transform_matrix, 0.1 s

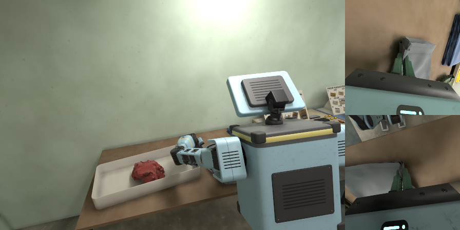R 266 159 37, 5 -9 -99, -8 99 -9, 4. L 636 195 33, 34 -50 -80, -2 -85 53, 5. Base. Camera -557 499 906, 92 -6 -40, -10 -99 -9
right matrix: -0.995 -0.082 0.055 0.266 -0.086 0.993 -0.086 0.159 -0.047 -0.091 -0.995 0.037; gripper: 0.004
left matrix: 0.940 -0.022 0.341 0.636 0.161 -0.851 -0.500 0.195 0.301 0.525 -0.796 0.033; gripper: 0.005
base: 0.000 0.000 0.000

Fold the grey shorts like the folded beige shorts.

right matrix: -0.995 -0.082 0.055 0.266 -0.086 0.993 -0.086 0.159 -0.048 -0.090 -0.995 0.038; gripper: 0.018
left matrix: 0.940 -0.022 0.340 0.636 0.161 -0.851 -0.500 0.195 0.300 0.524 -0.797 0.033; gripper: 0.020
